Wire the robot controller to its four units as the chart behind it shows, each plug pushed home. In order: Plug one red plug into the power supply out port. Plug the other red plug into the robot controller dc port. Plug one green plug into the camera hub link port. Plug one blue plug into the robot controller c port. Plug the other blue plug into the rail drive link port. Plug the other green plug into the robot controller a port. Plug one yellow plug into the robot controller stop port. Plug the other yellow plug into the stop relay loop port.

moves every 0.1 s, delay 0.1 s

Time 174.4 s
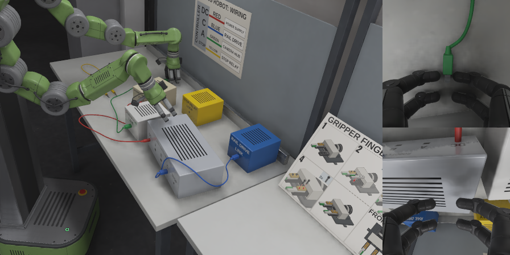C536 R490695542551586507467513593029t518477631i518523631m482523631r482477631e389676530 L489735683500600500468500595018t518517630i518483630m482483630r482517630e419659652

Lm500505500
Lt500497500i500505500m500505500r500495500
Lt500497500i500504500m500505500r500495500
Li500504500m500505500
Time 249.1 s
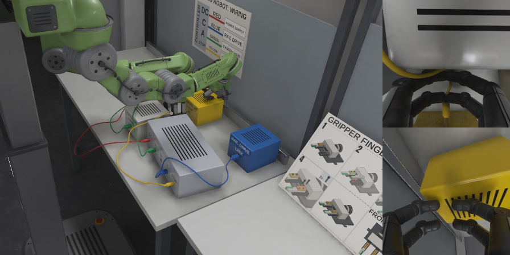C536 R537708607486585550404502470015t518484627i518515626m482517630r482483630e488655525 L493724582489599494449500586000t519504631i518495632m482492629r482508629e425664572

Ri500501504 L503502502
Rt500500503m500499500 L505502503
L505501503
hold
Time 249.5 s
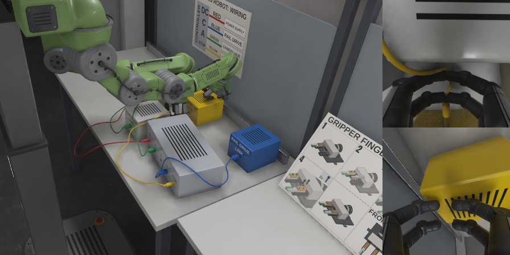C536 R537708607486585550404502470015t518484627i518515626m482516630r482484630e488655525 L495725583488599494449500586000t519504631i518495632m482492629r482508629e427664573

hold
Rt500499503
Ri500502504
Rm500501500 L502501501
Rr500499500 L504501502
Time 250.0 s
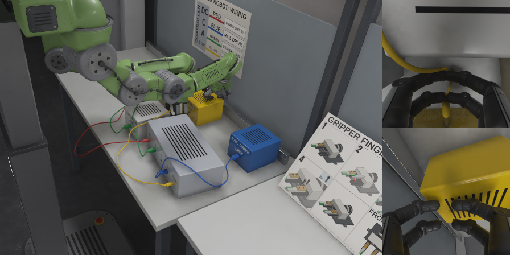C536 R537708607486585550404502470015t518484627i518515626m482516630r482484630e488655525 L495725583489599494449500586000t519504631i518495632m482492629r482508629e427664573

L506501503
L507500504
Ri500502504m500499500r500501500 L508499505
Rt500500503i500501504 L507499505
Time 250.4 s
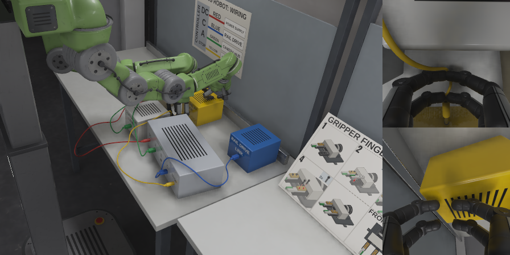C536 R537708607487585550404502470015t518484627i518515626m482517630r482483630e488655525 L497725584489599494449500586000t519504631i518495632m482492629r482508629e429663573

L508498505
L510497506
L511497506i500526479m500521485r500479485
Rt500500503i500503504m500501500r500499500 L510498506t499486489i500523483m500518488r500482488
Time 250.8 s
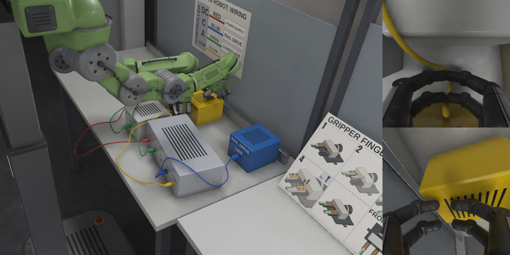C536 R537708607487585550404502470015t518483627i518514626m482516630r482484630e488655525 L498725585488599493449500586000t519504631i518495632m482492629r482508629e431662574

L509498505t499489491i500520486m500514491r500486491
Rt500499503i500503504 Lt500491494i500516490m500511494r500490494
Lt500494496i500512493m500507496r500493496
hold
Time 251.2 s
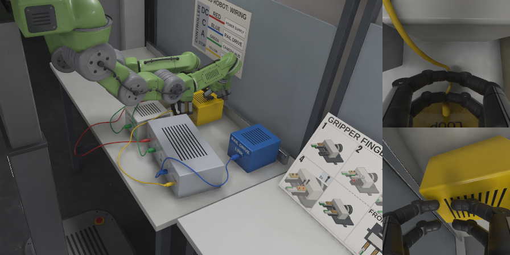C536 R537708607487585551404502470015t518483627i518514626m482516630r482484630e488655525 L500725586488599494449500586000t518505631i518495632m482492630r482508630e433661575

Lt500492495i500513492m500508495r500492495
L503500502i500514491m500509494r500491494
L500502500t500491494i500515490m500510494r500490494
L499502499m500511493r500489493
L498502498t500490493i500516489m500512493
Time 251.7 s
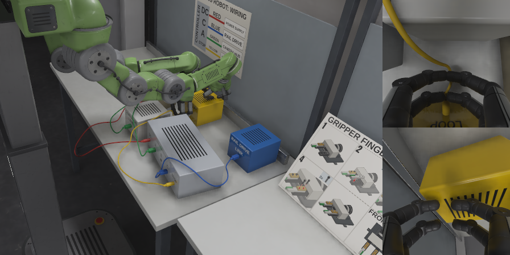C536 R537708607486585550404502471015t518484627i518515626m482517630r482484630e488655525 L500725586489599494449500586000t518505631i518495632m482491630r482509630e432662575

Li500517489r500488493
Lt500489493i500518488m500513492r500487492
L499502499t500489492i500518487m500514491r500486491
L500502500t500488492i500519487
Lt500490493i500516488m500513492r500487492
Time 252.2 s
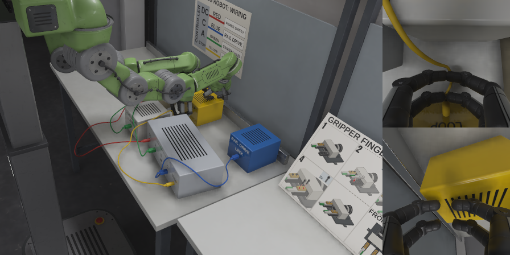C536 R537708607486585550404502471015t518484627i518515626m482517630r482484630e488655525 L500725586489599494449500586000t518505631i518495632m482492630r482509630e432662575

Lt500498496i500506493m500505496r500495496
Lt500508500i500493498m500495500r500505500
Rt500499503 Lt500511501i500488499m500492501r500508501
Lm500491501r500509501
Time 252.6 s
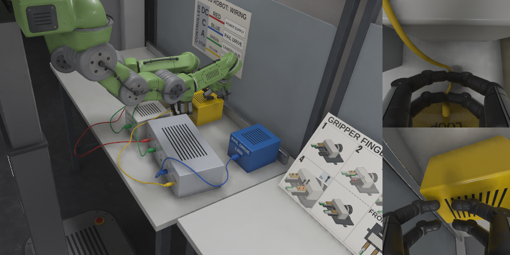C536 R537708607486585550404502471015t518484627i518515626m482517630r482484630e488655525 L500725586489599494449500586000t518507630i518494630m482491629r482509629e432662575

Lt500506500m500494501r500506501
L501500500t501504499m500498500r500502500
Lt500502499
Lt500500499
